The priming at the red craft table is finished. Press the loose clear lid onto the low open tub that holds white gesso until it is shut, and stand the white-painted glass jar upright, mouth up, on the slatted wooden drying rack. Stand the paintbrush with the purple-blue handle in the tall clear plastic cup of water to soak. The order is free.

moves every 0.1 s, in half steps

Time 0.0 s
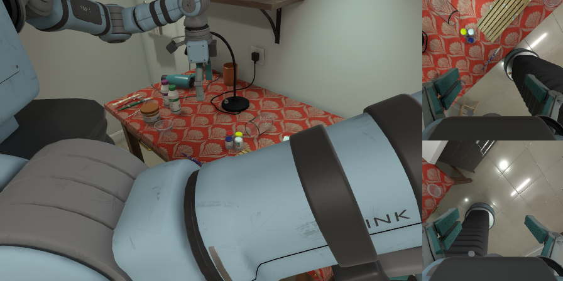C537 R536569265500600500492500400120e479531269 L490588430500600500492500400120e433542445

hold
R500504500 L500504500
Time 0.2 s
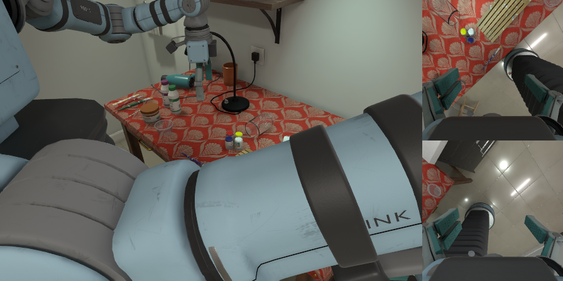C537 R536569265500600500492500400120e479531269 L490588430500600500492500400120e433542445

R500516500e500516500 L500516500e500516500
R500530500e500532500 L500530500e500532500
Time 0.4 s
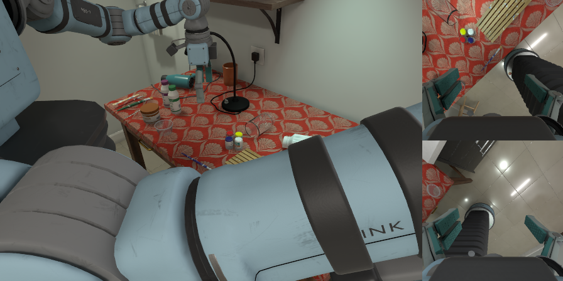C537 R536572265500600500492500400120e479532269 L490591430500600500492500400120e433544445

R500544500e500546500 L500544500e500544500
R500552500e500550500 L500552500e498550499
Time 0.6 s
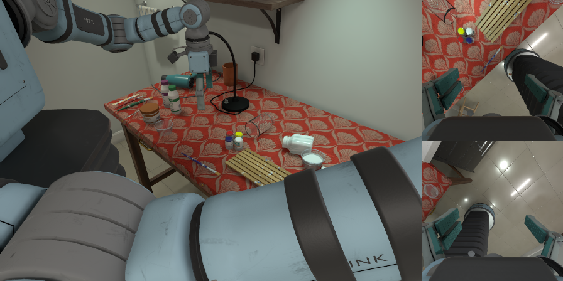C537 R536577265500600500492500400120e479537269 L490596430500600500492500400120e433549445

R500550500e500548500 L500548500e498548499
R500542500e500544500 L500542500e500542500
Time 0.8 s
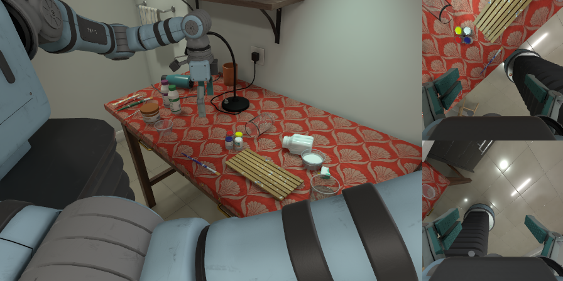C537 R536583265500600500492500400120e479543269 L490602430500600500492500400120e433554445

R500538500e500540500 L498540499e500540500
R498540499e500540500 L498540499e500540500
